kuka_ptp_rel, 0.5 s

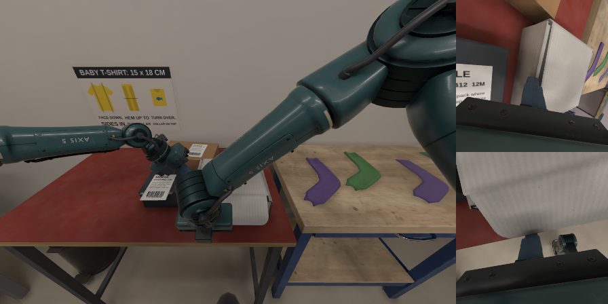R joints 128 -4 -120 114 -82 54 111, 350 46 49, 30 -1 -95, -1 -100 1, 0. L joints 110 47 -115 100 -61 45 41, 515 122 93, 20 -55 -81, -3 -83 55, 0. Torso joints 279. Base. Head 0 32. Camera 118 0 429, 85 0 -52, 0 -100 0

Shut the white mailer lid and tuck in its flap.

R: PTP_REL {A1 0.22, A2 2.49, A3 1.26, A4 -3.74, A5 3.38, A6 2.56, A7 -6.86}
R: GRIP(1.8)
